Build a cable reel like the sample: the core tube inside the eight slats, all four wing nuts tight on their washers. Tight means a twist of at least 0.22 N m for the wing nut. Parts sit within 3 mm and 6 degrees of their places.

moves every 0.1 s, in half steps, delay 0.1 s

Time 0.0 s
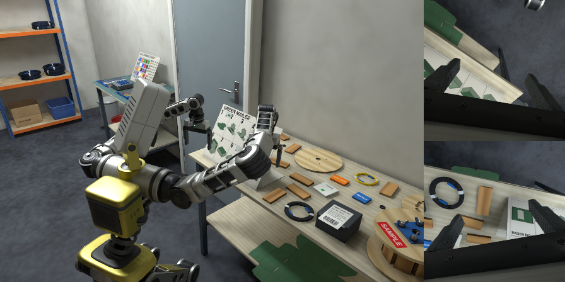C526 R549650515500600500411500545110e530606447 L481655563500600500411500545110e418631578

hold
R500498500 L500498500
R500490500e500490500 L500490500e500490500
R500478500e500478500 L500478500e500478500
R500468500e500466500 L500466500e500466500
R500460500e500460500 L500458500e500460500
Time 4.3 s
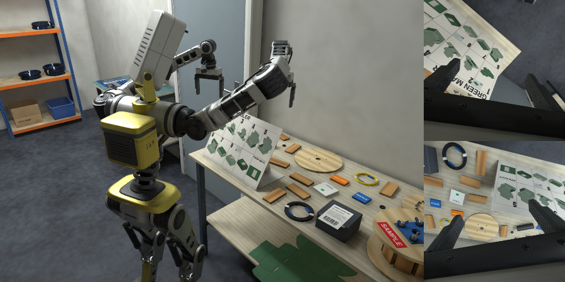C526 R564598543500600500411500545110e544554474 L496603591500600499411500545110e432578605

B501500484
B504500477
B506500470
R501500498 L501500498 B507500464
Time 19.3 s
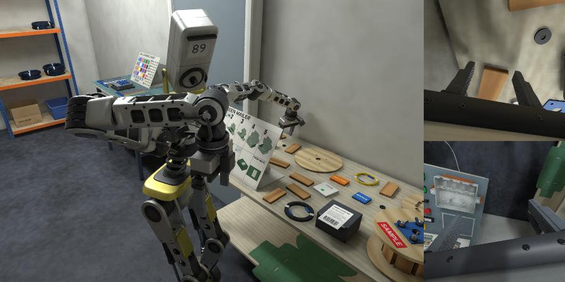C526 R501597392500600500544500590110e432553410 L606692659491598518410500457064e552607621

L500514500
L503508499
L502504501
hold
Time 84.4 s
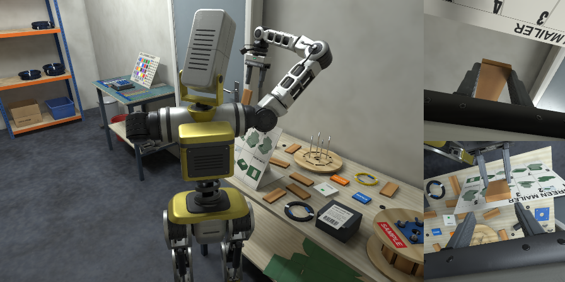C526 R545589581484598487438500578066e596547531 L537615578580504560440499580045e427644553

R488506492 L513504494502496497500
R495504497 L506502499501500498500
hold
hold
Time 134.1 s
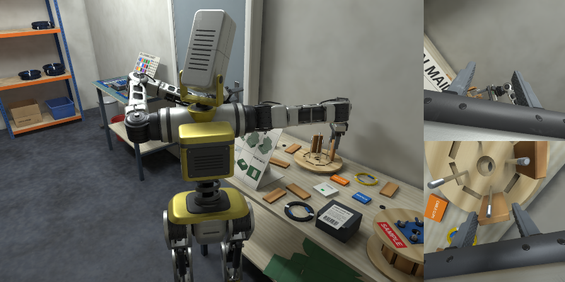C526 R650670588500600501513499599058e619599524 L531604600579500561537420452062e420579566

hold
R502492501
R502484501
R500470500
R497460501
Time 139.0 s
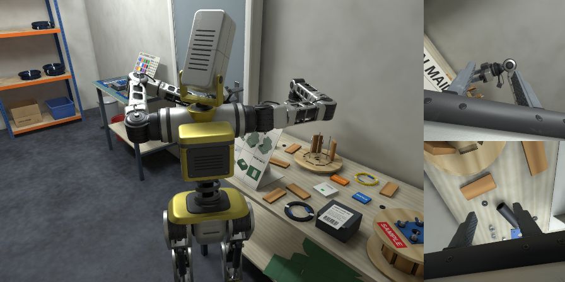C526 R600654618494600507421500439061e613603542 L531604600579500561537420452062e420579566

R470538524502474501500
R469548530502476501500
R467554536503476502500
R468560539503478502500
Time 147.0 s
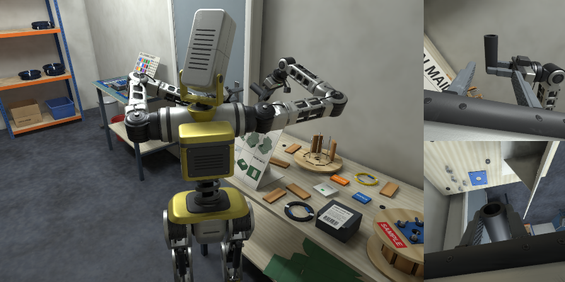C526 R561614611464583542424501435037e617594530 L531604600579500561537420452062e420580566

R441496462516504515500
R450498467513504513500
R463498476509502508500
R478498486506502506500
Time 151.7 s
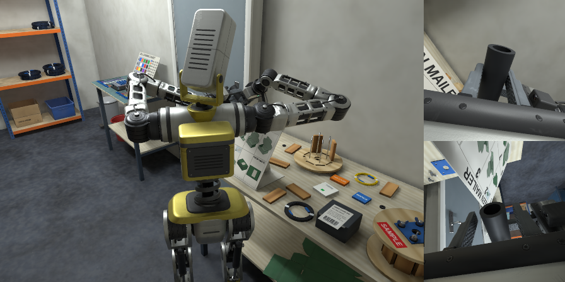C526 R534614591456571555421499438060e618595526 L531604600579500562536418455037e420580566

R507486490497500498500 L500500500475500479500
R507484490 L500500500472500477500
R509484489498500499500 L500500500470500476500
R510484488497500498500 L500500500469500475500
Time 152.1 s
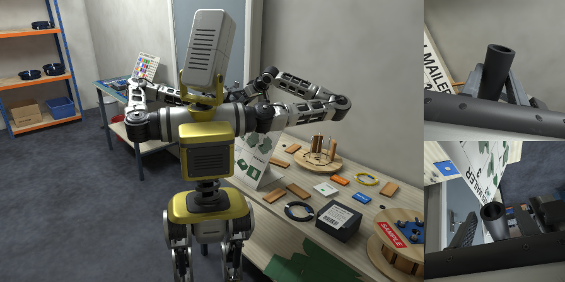C526 R535611589457572555421499438060e618595525 L531604600579500562523407470037e418586567

R509484489 L500498500469500475500
R507484493497500498500 L500498500470500476500e494526501
R503482495497500498500 L500500500470500476500e497526501
R501480498498500496500 L500500500470500476500
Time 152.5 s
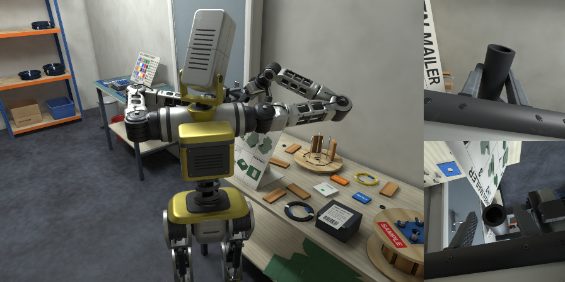C526 R537607587458574553421499438060e618595525 L531604600579500562505400493037e416593567

R497480501498500496500 L500502500470500476500
R496480502495500497500 L500500500470500476500
R496480502495500497500 L500500500469500475500
R497480505495500497500 L500500500469502475500
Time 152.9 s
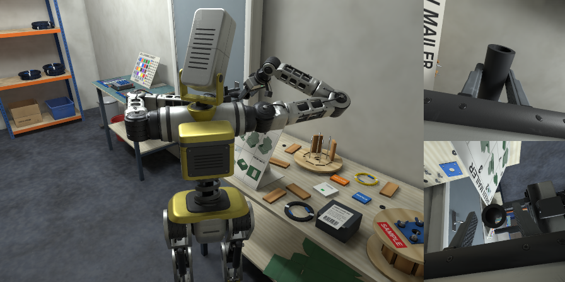C526 R537603587460576551421500438060e617592529 L531604600579500562488402516037e416601567

R496482507 L501500498470500476500
R493484510497500498500 L500498500470500476500
R492486512496500495500 L501498498470500476500
R491486513496500495500 L498500499470500476500e500528496
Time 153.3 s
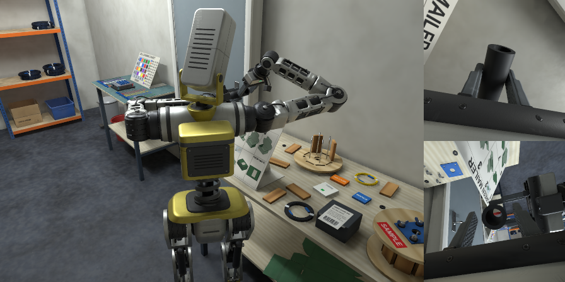C526 R536599588461578549421499438060e616589534 L531604600579500562471412537037e416608566

R490486512497500498500 L498500499470500476500
R490488512497500498500 L500500500470500476500
R490490512497500498500 L500500500474500478500
R491492511497500498500 L500500500479500481500
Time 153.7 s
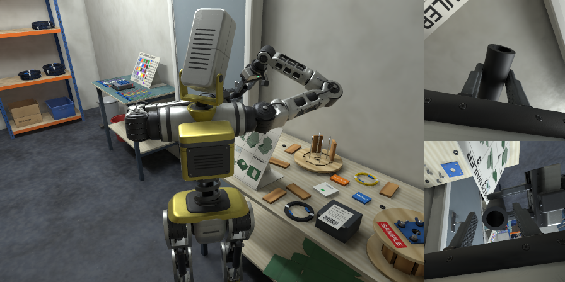C526 R534596591463581546421499438060e613585539 L531604600579500562456429556037e416615565

R495494508 L500500500483500486500
R497496505 L500500500488500492500
L500500500495500497500
L500500500
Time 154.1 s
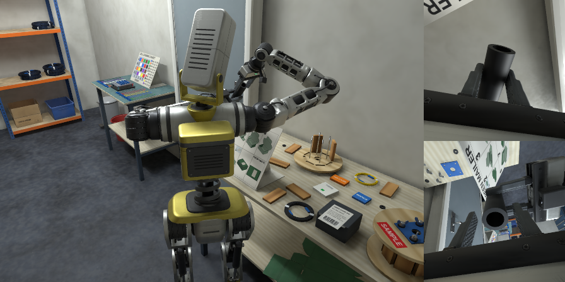C526 R533595593464582545421499438060e611583542 L531604600579500562450442564037e417619564

hold
hold
R500500500498500499460
R500500500498500499460
R500500500500500500460
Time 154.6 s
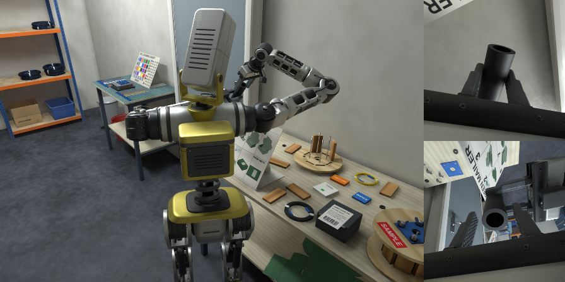C526 R533595593464582545421499438047e611583543 L531604600579500562450443565037e417619564

R500500500501500498490
R500500500501500498490
R500500500500500500490 L500500500
hold
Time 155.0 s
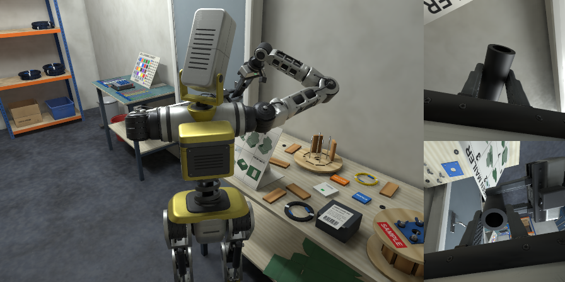C526 R533595593465582545421500438037e611583543 L531604600579500562449443564037e417620564

hold
hold
hold
L500500500500500500525
hold
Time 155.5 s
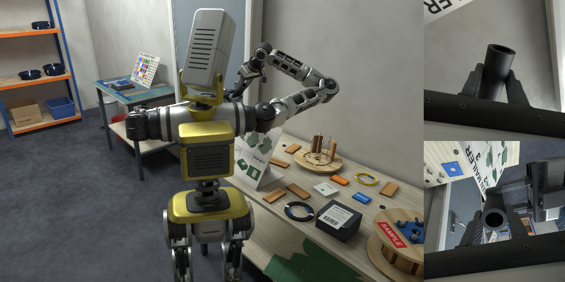C526 R533595593464582545421499438037e611583543 L531604600579500562450443564039e417619564

hold
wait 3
R505500503
R513500509
R522500517
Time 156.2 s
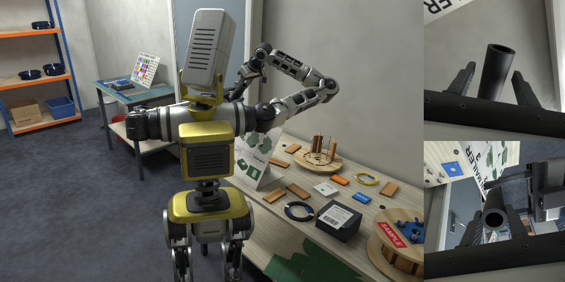C526 R533595593464582545421500438037e611583543 L531604600579500562450443564062e417619564

R530500524
R539502528498500499500
R551504528
R560510525496500495500
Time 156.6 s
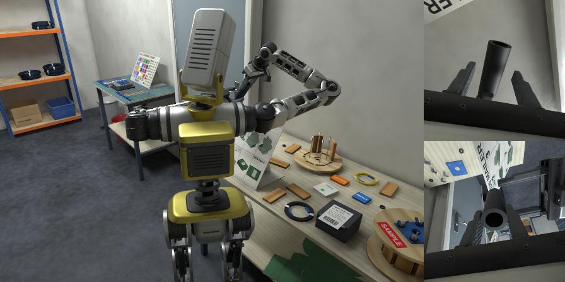C526 R539595598464582544421499438037e612585541 L531604600579500562450443564062e417619564

R567514522494500494500
R570516517493500493500 L500500500503500502500
R573518512491502492500 L500500500508500505500
R574518510491502492500 L500500500514500511500
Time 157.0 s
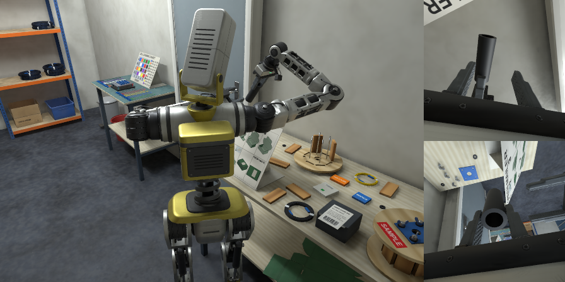C526 R553598603467585541422500438037e615589536 L531604600579500562450442564062e417619564

R575518513491500492500 L499500502519500515500
R577520514491500492500 L500498500524500518500
R576524511489500491500 L500500500526500522500e495464508
R576528504489500491500e504504486 L501498498530500524500e495460508
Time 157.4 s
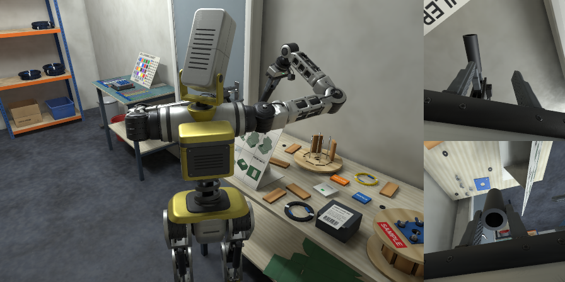C526 R569602605472590534421500438037e616591533 L531604600579500562457429555062e417616565

R576528497489500491500 L500500500530500524500e497464505
R575528487491502492500 L500500500530500524500e497466505
R573534478489502491500 L500500500530500524500e500468504
R572536477488500490500 L500500500528500523500e498468503
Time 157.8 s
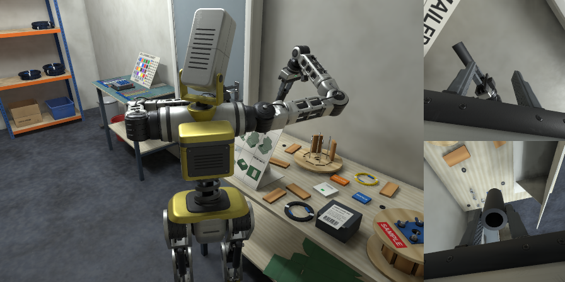C526 R586608604478594527421500438037e617593530 L531604600579500562471412537062e416608566

R570532476488500490500 L501500498528500523500e501466503
R570532473489500491500 L500502500530500524500e499468502
R570530473489500491500e505512482 L500500500530500524500e502466501
R570534476488500492500 L500500500530500524500e502466501
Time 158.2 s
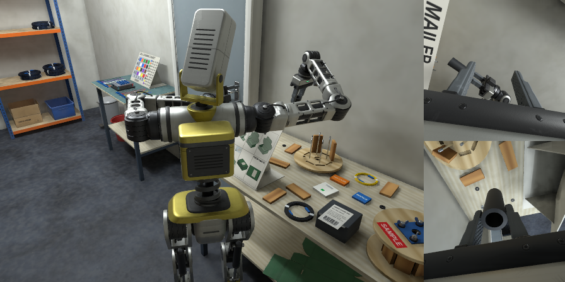C526 R601615599485597519421500438037e619595525 L531604600579500562487402516062e416601567

R571536479487500491500 L501500498528500523500e504466500
R572534480488500490500 L501498498529500521500e504466500
R572534480490500489500 L500500500530500524500e507468500
R569538482489500491500 L499500502530500524500e504468498
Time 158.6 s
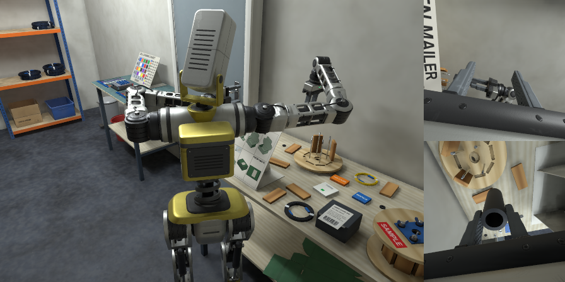C526 R616623594491599510421499438037e619597522 L531604600579500562504400494062e416594567

R565544485489500491500 L500500500528500523500e507468497
R551548490491500492500 L500500500528500523500e507466497
R540554493493502493500 L500500500530500524500e508466498
R527560496494502494500 L500500500530500524500e509468497
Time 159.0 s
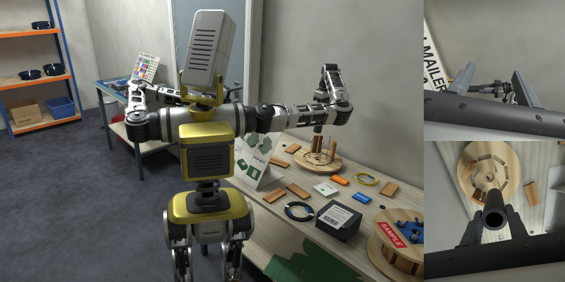C526 R630632591497600502421499438037e619598521 L531604600579500562521406473062e418586567

R514564500 L502500501528500523500e510468495
R506564502 L500502500525500521500e510472495
R501564503 L500500500522500517500e508474495
R500564500 L498500499516500513500
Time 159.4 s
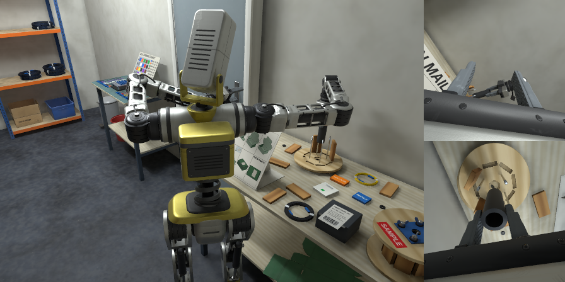C526 R634646590500600500421499439037e619599520 L531604600579500562536419454062e420580566

R501564498 L500500500509500508500
R501558498 L500500500505500503500
R498548499 L500500500
R499534502
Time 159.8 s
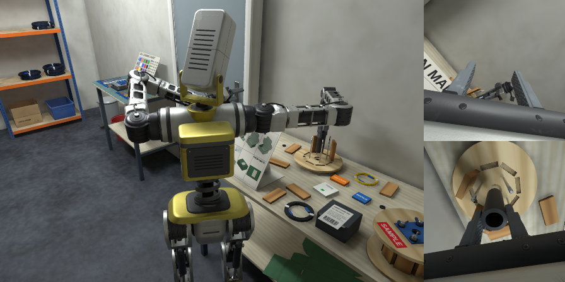C526 R634660590500600500421500439037e619599520 L531604600579500562541426447062e421577565

R502522501
hold
R498502499
hold
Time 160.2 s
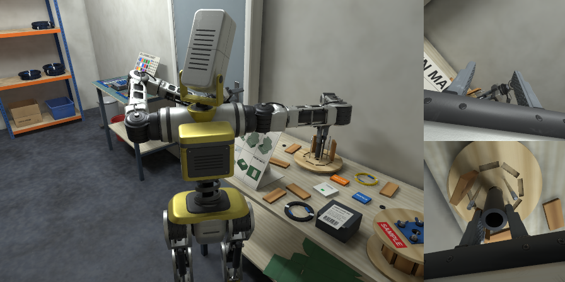C526 R634665590500600500421500439037e619599521 L531604600579500562541426447062e421577565

hold
R500502500
R500504500
R500506500
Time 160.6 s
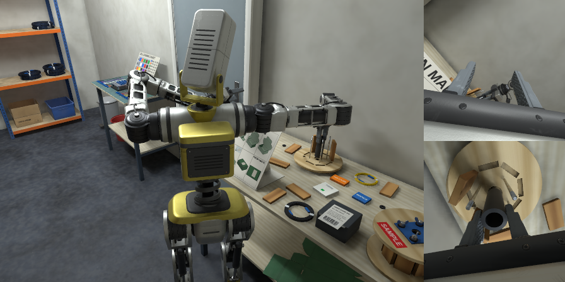C526 R634665590500600500421500439037e619599520 L531604600579500562541426447062e421577565

R498508499
R498510499
R497510501
R497508501
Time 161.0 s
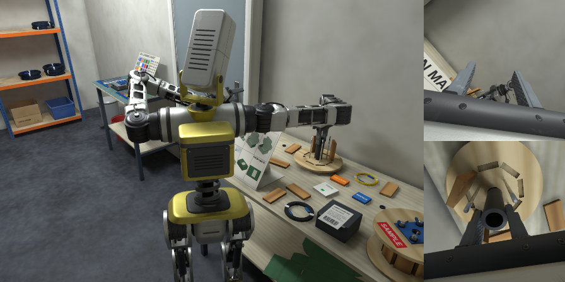C526 R634667590500600500421500439037e619600521 L531604600579500562541426447062e421577565

hold
R500502500
hold
hold
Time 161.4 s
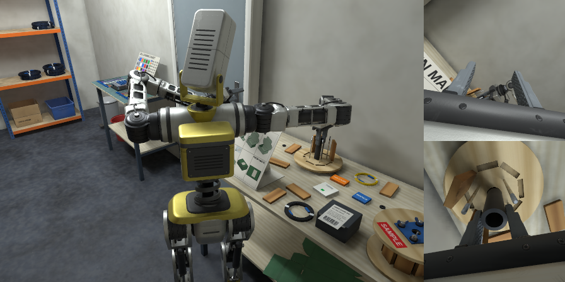C526 R634668590500600500421500439037e619600521 L531604600579500562541426447062e421577565

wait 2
R500500500
R500504500
R500506500
R500506500
R500506500
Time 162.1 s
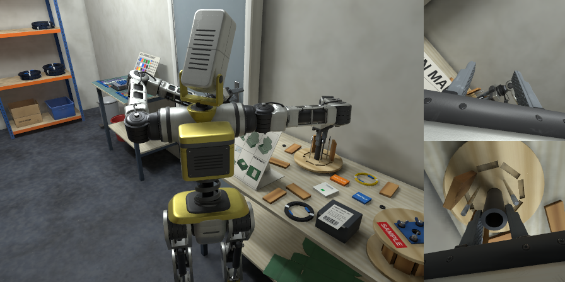C526 R634669590500600500421500439037e619600521 L531604600579500562541426447062e421577565

R500508500
R500508500
R500506500
R500506500
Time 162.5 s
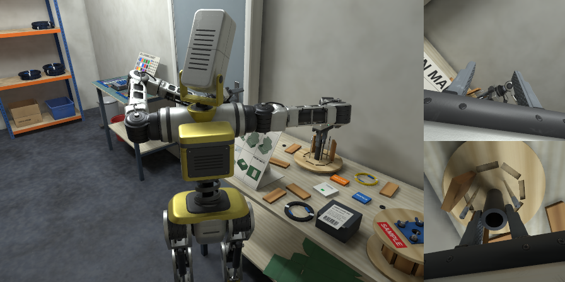C526 R634670590500600500421500439037e619600521 L531604600579500562541426447062e421577565

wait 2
R500504500
R498504499
hold
R498502499
hold
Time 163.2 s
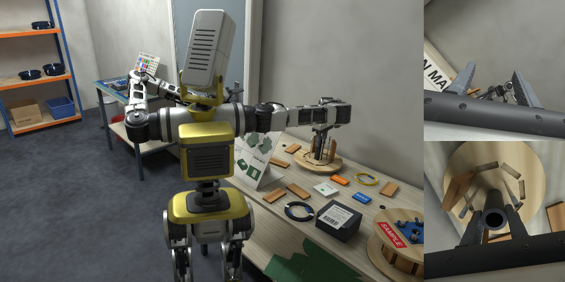C526 R634670590500600500421500439037e619600521 L531604600579500562541426447062e421577565

hold
R500502500499500502516
hold
hold
hold
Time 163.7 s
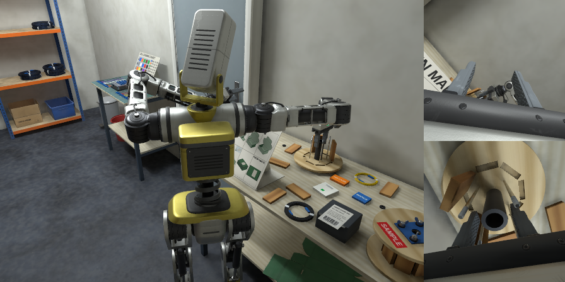C526 R633671590500600499421499439053e619600522 L531604600579500562541426447062e421577565

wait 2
R500492500
R500484500
R499470502
R499458502
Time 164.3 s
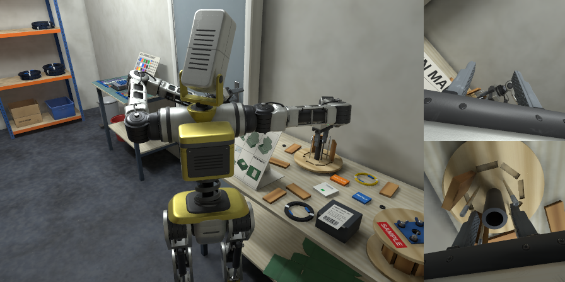C526 R634669590500600499421499439053e619599521 L531604600579500562541426447062e421577565

R500448500
R499444497500502500500
R500452496500508500500
R500464493501512498500
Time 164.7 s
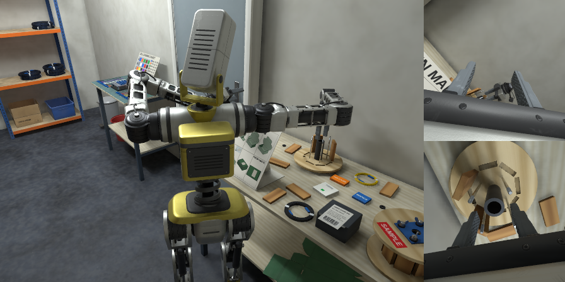C526 R633659590500600500421500439053e619599520 L531604600579500562541426447062e421577565

R500478488501520498500
R501488484501526498500
R502496482503530499500
R501500479503532499500
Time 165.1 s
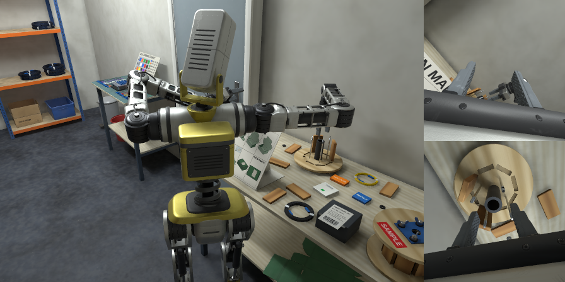C526 R633653588501600501413501451053e620599516 L531604600579500562541426447062e421577565

R501500479501532498500e499510476
R501500479501532498500e500512481
R500500481500532500500
R500502481502532501500
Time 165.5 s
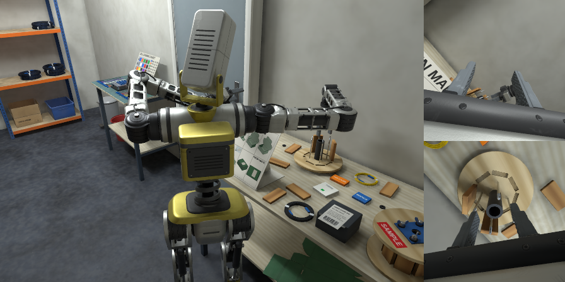C526 R634653583502600502404503473053e620601511 L531604600579500562541426447062e421577565

R501500479503532499500
R501500479501532498500
R501500479501532498500
R500502481501532498500
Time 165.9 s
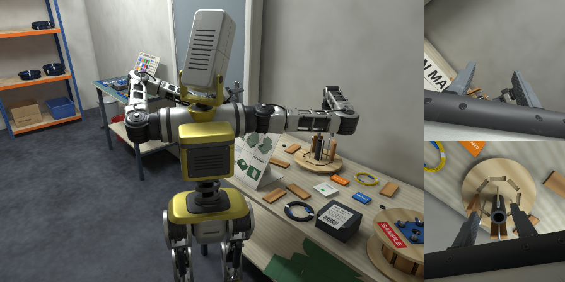C526 R634653579503600502400503497053e620602507 L531604600579500562541426447062e421577565

R500502478501532498500
R500500478503532499500
R501500479503532499500e497512479
R500500481501532498500
